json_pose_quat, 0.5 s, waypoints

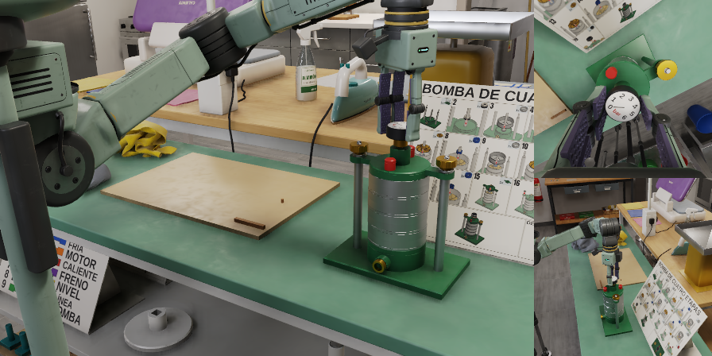R 604 -386 248, 0 0 -100, -52 -86 0, 44. Base. Camera -210 -719 495, 75 55 -36, 58 -81 -4
{"arm": {"position": [0.604, -0.386, 0.248], "rotation": [0.000, -0.963, 0.269, -0.001], "gripper": 0.044}, "base": [0.000, 0.000, 0.000]}

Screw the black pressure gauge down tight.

{"arm": {"position": [0.604, -0.386, 0.247], "rotation": [0.000, -0.794, 0.608, 0.000], "gripper": 0.036}}
